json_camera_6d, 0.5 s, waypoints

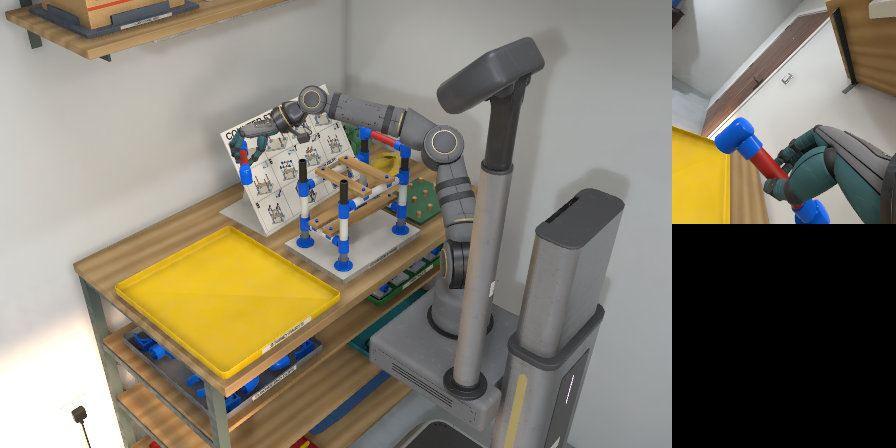R -218 -152 1635, -39 80 46, -90 -24 -35, 15, tips 13 23 104, 18 49 106, 3 50 105. Base. Camera 1097, 0 -82 -57
{"arm": {"position": [-0.218, -0.152, 1.635], "rotation": [0.169, 0.550, -0.818, -0.904, -0.245, -0.351], "gripper": 0.015, "thumb": [0.013, 0.023, 0.104], "index": [0.018, 0.049, 0.106], "middle": [0.003, 0.050, 0.105]}, "base": [0.000, 0.000, 0.000]}

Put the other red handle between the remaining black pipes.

{"arm": {"position": [-0.072, -0.166, 1.625], "rotation": [0.589, 0.441, -0.677, -0.740, -0.043, -0.671], "gripper": 0.000, "thumb": [0.015, 0.039, 0.100], "index": [0.017, 0.038, 0.101], "middle": [0.003, 0.046, 0.104]}, "base": [0.000, 0.000, 0.000]}
